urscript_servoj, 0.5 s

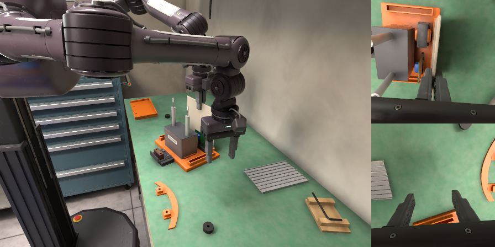R joints 93 43 -102 76 -81 4 25, 559 -287 952, 0 0 -100, -99 -15 0, 60. L joints 108 -4 -122 64 -66 30 95, 561 -23 994, 0 0 -100, 91 42 0, 4. Torso joints 773. Base. Camera 373 -787 1329, 15 87 -46, 99 -17 0
servoj([1.6212, 0.7550, -1.7717, 1.3347, -1.4139, 0.0745, 0.4361]) # right
rq_move(117) # right
servoj([1.8889, -0.0776, -2.1375, 1.1165, -1.1595, 0.5311, 1.6551]) # left
rq_move(246) # left
set_torso([0.773])
set_base([0.000, 0.000, 0.0000])

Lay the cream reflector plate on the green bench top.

servoj([1.6214, 0.7577, -1.7707, 1.3404, -1.4131, 0.0722, 0.4391]) # right
servoj([1.9139, -0.0736, -2.1256, 1.1224, -1.1790, 0.5467, 1.6496]) # left
rq_move(254) # left
set_base([0.000, 0.000, -0.0002])
